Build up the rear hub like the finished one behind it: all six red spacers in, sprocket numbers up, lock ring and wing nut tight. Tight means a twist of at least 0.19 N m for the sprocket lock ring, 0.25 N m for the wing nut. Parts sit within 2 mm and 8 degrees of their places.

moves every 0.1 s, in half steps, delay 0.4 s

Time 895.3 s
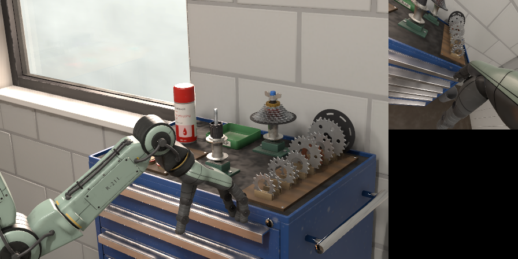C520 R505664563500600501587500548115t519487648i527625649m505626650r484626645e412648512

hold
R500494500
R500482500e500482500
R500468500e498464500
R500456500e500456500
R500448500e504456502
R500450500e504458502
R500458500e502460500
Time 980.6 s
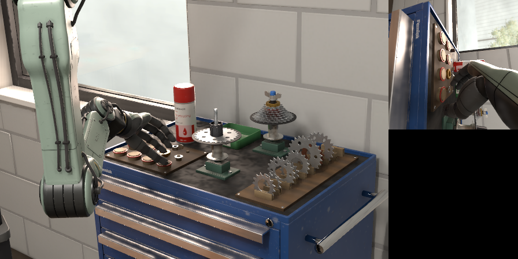C520 R474657648569572512495489599054t520520649i527593650m505593650r484593645e439628526

R500510500
R500510498498502500500
R502510498
R500506500
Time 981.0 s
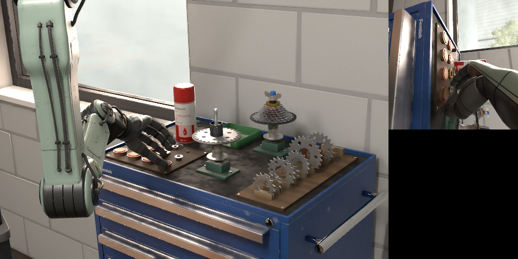C520 R473660648569572512495489599054t520520649i527593650m505593650r484593645e439628525

R500504500
hold
R500502500
hold
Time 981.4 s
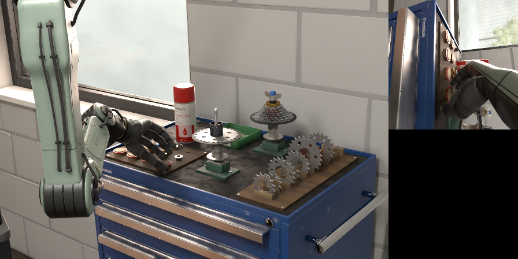C520 R474662647569572510496490599054t520520649i527593650m505593650r484593645e439628526

hold
Ri500499500m500499500r500499500
Rt500504500i500496500m500496500r500496500
Ri500495500m500495500r500495500
Rt500505500i500495500m500495500r500495500
Rt500504500i500495500m500495500r500495500
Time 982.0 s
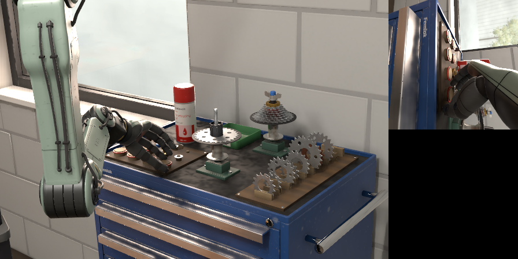C520 R473663648569572510496490599054t519520649i527593650m505593650r484593645e439628526

Rt500504500
Rt500502500i500499500m500499500
Rt500504499i500498500r500496500
Rr500496500
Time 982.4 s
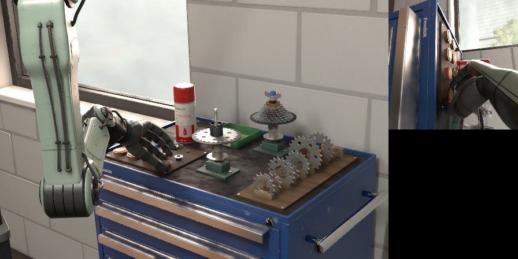C520 R473663648569572510496490599042t520525649i527586650m505586650r484587645e439628526

Rt500505499i500496499m500498500r500496500
hold
Rr500498500
Rt501504500
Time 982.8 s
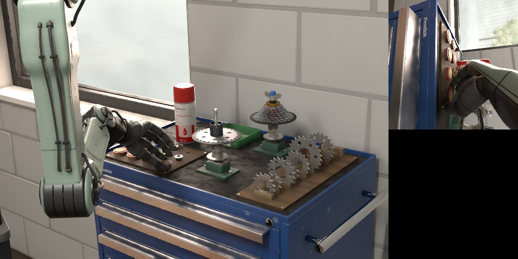C520 R474663648569572510496490599039t519527648i527585650m505585650r484583645e439628526

hold
R500496500i500496500
R502490498
R502486500
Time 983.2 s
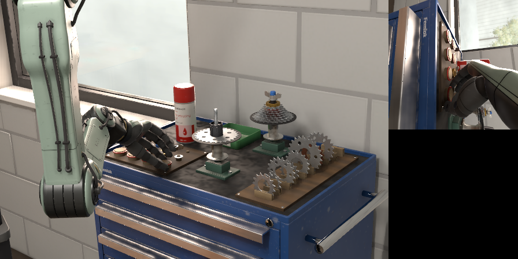C520 R474663648569572510496490599038t519527648i527585650m505583650r484579645e439628526

R500486500t501502499i500497499
R500482500t501502500
R500476500t501501500
R500466500t500503500
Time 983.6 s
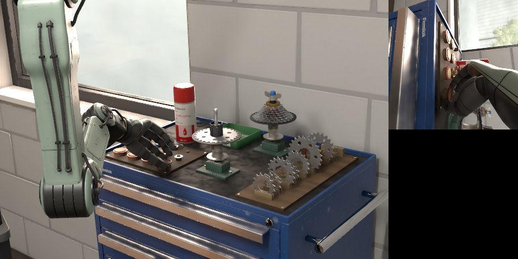C520 R474661647569572510496490599038t519527649i527585650m505583650r484579645e439628526

R500454498t500504499
R500442500r500499500
R500436502
R504434502t501504500i500496500
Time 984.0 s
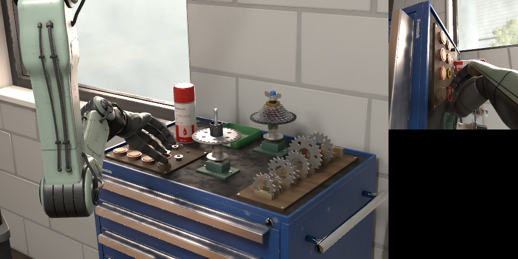C520 R474656647569572511496489599039t520526649i527584650m505583650r484579645e439628526

R508434501t501505500m500499500
R518438500
R530444497t501504499
R539452491t501502499i499497499
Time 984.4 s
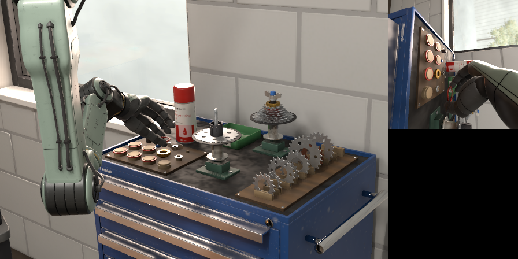C520 R474643647569572511496489599038t519527648i527585650m505583650r484578645e439628529

R545456489m500501500
R549458490t500502500
R549460492
R549460492t500505500i500496500
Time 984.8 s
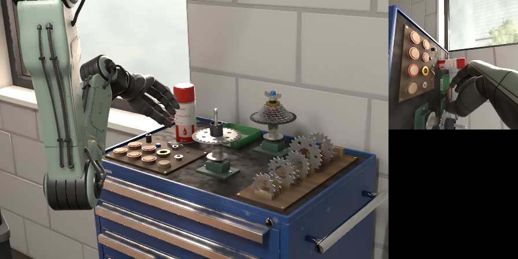C520 R479630647569572511496489599037t520528649i528585650m505582650r484578645e440628533

R551462490i500497500
R555470490500502500500t501503500
R559482491
R561498489t501502499i500497499
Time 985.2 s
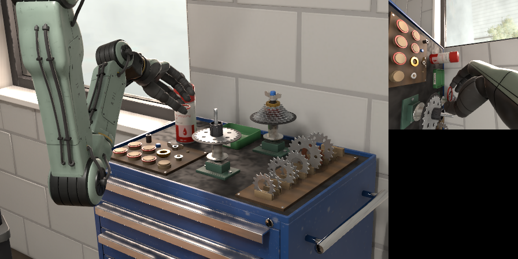C520 R490621644568572511496489599038t520526649i527584650m505583650r484578645e441627537

R559514489t500502499
R541534493
R522552497
R506554499t500504500
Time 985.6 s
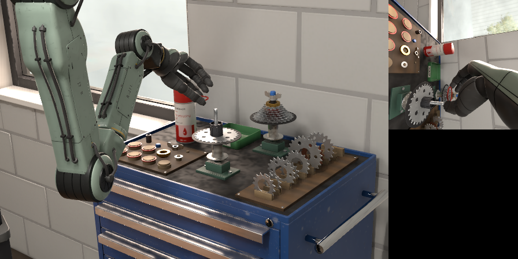C520 R502615642568572510496489599038t520527649i527585650m505583650r484578645e444627542

R500548498t501506500i500497500m500499500
R500538498
R500528498t500503499
R500514500t500502499
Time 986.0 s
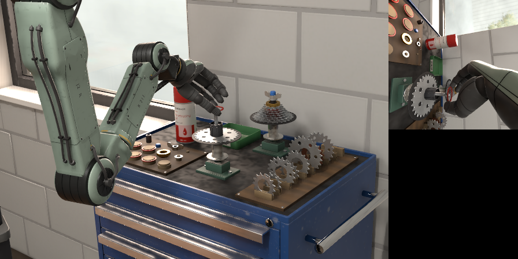C520 R510624641568572510496490599038t520526649i527584650m505583650r484578645e444627539

R500504500t500501499i500497499m500501500
hold
hold
Rt501504500i500497500
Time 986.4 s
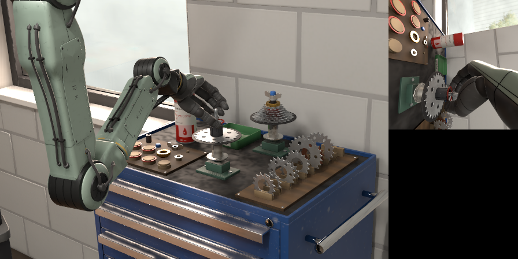C520 R510632640569572510497490599037t519527649i527585650m505582650r484578645e442628535

Rt501506500i500496500m500499500
R498502500
R498502498t501504499i500496499
R500502498t500503499
R500502498t500502500i500497499
R500504500
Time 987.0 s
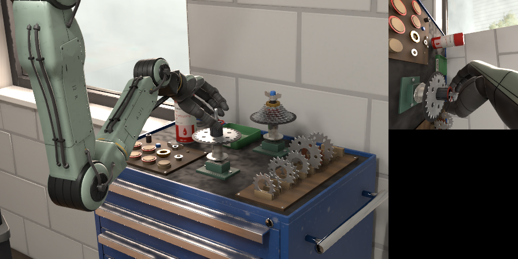C520 R510632640569572510496489599037t520527649i527585651m505583650r484578645e442628534

R500504500m500501500
R500504500
Rt501502499
R500504500i500498500
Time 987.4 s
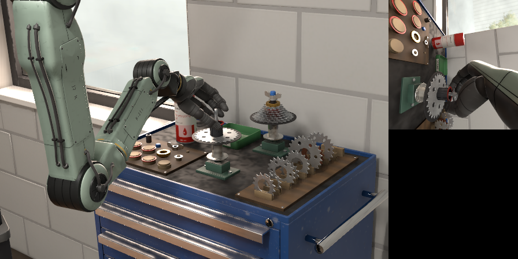C520 R510632640569572510496490599038t519527649i527584650m505582650r484578645e442628534

hold
R500502498
Rt500503500i500496499m500499500
R500502500
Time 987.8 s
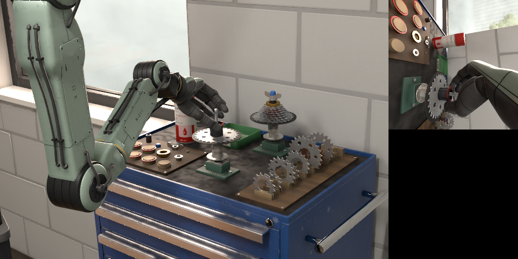C520 R510633640569572510496490599038t519527649i527584650m505583650r484578645e442628533

hold
Ri500497500
hold
Rt501502500m500501500
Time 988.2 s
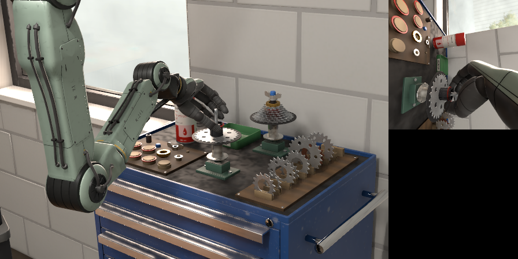C520 R510634640569572510496489599038t520527648i527585650m505583650r484578645e442628533

Ri500498499
hold
R500502498
R500506498
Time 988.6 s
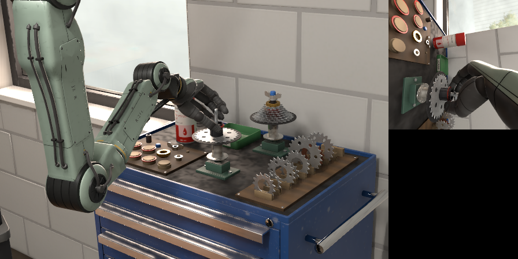C520 R510634640569572510496490599038t519527649i528584650m505582650r484578645e442628533

R500510500
R500510500
R500508500
R500508500
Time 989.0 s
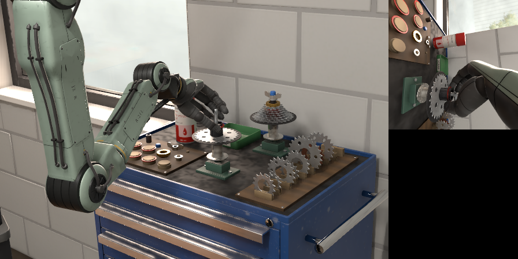C520 R510634640569572510496490599038t520527649i528585650m505583650r484578645e442628533

hold
R498502500
hold
hold
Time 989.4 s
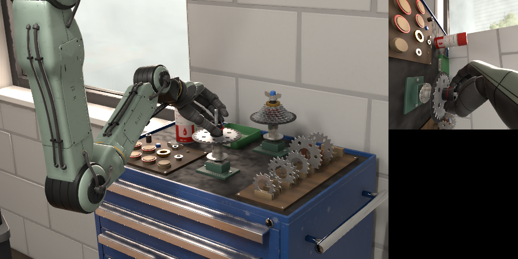C520 R510636640569572510496490599038t520527649i528585650m505583650r484578645e441628532

Rt500501500
Ri500499500
Rt500499500i500501500
Rm500501500r500501500
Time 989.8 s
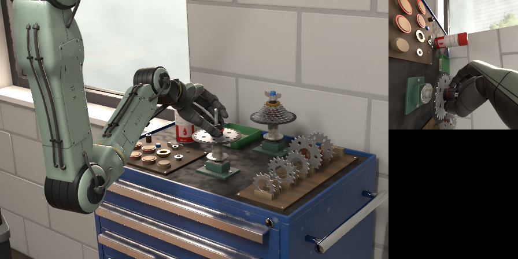C520 R510637640569572510496489599038t520527649i528585650m505583650r484578645e441628532

Rt500499500i500501500m500502500r500502500
Rt500499500i500501500m500502500r500502500
Rt500497500i500503500m500503500r500503500
Rt500494500i500506500m500506500r500510500
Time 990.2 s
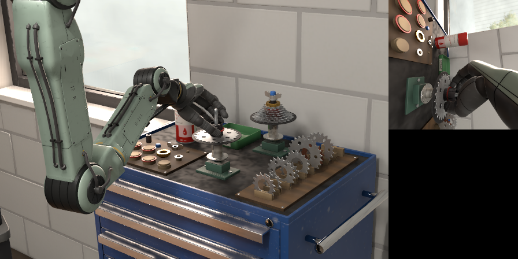C520 R510637640569572510496490599039t520526649i528585650m505583650r484578645e441628532

Rt500492500i500508500m500509500r500514500
Rr500512500
Rt500497500i500502500r500506500
hold
